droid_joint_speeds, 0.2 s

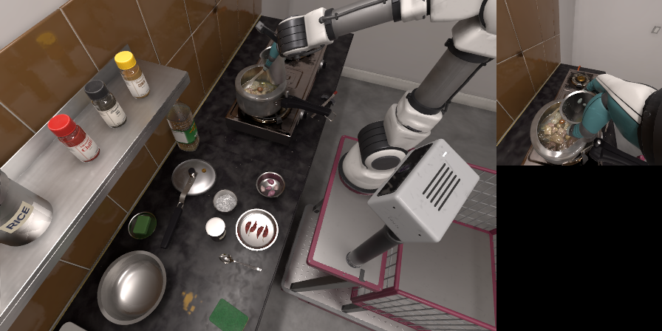R joints -18 -12 -15 130 124 -58 -43, 668 -228 323, 43 -6 -90, -11 -99 2, 54, tips 16 10 124, 21 78 125, 4 81 125, -12 79 121. Camera 455 463 869, 21 -47 -86, -93 -37 -3

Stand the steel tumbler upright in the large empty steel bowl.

[-0.17, -0.09, 0.45, 0.28, -0.37, 0.12, 0.91, 0.59, 0.000, 0.000, 0.000, 0.000, 0.000, 0.000, 0.000, 0.000, 0.000, 0.000, 0.000, 0.000]
